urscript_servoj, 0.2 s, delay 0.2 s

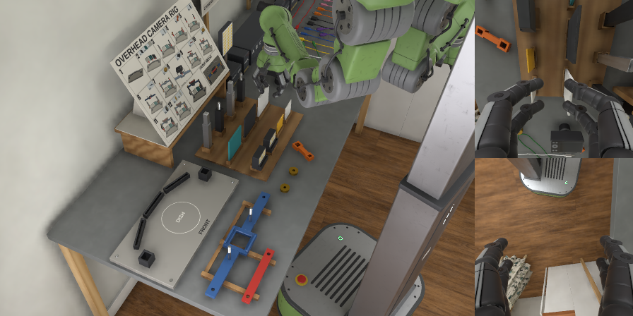R joints 89 -54 43 115 133 129 35, 84 -370 191, -1 0 -100, 98 17 0, 126, tips 18 -74 147, 18 74 147, -18 74 147, -18 -74 147. L joints -30 10 23 65 139 121 6, 478 -30 145, 0 0 -100, 95 31 0, 29, tips 18 22 147, 18 -23 147, -18 -22 147, -18 22 147. Torso joints 842. Base. Camera -277 937 1133, 46 -50 -73, -73 -69 0
servoj([1.5484, -0.9443, 0.7418, 1.9992, 2.3260, 2.2559, 0.6059]) # right
rq_move(0) # right
set_thumb([0.018, -0.074, 0.147]) # right
set_index([0.018, 0.074, 0.147]) # right
set_middle([-0.018, 0.074, 0.147]) # right
set_ring([-0.018, -0.074, 0.147]) # right
servoj([-0.5200, 0.1696, 0.3986, 1.1356, 2.4183, 2.1034, 0.1112]) # left
rq_move(197) # left
set_thumb([0.018, 0.022, 0.147]) # left
set_index([0.018, -0.023, 0.147]) # left
set_middle([-0.018, -0.022, 0.147]) # left
set_ring([-0.018, 0.022, 0.147]) # left
set_torso([0.842])
set_base([0.000, 0.000, 0.0000])

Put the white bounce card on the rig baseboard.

servoj([1.5449, -0.9437, 0.7412, 1.9987, 2.3255, 2.2560, 0.6092]) # right
servoj([-0.5171, 0.2993, 0.3208, 1.0201, 2.4713, 2.0087, 0.1612]) # left
set_index([0.018, -0.022, 0.147]) # left
